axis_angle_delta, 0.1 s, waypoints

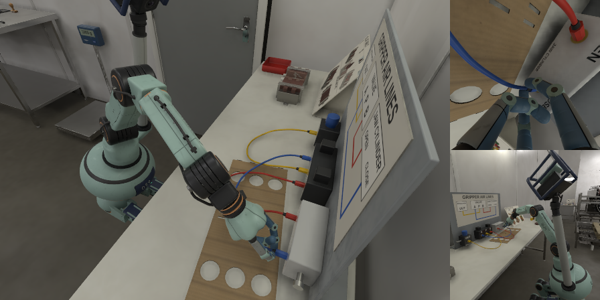R 679 -259 61, 64 0 -77, 77 0 64, 16, tips 0 28 102, 11 2 147, -9 3 147. Base. Camera 678 -542 618, -29 68 -67, 92 39 1

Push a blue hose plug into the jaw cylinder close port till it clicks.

position: 0.3 0.0 -0.1; rotation: 0.22 -0.62 0.75 0.5; gripper: 3.5; thumb: 0.0 0.0 -0.1; index: 1.2 1.1 -0.3; middle: -1.2 0.8 -0.2
base: 0.0 0.0 0.0
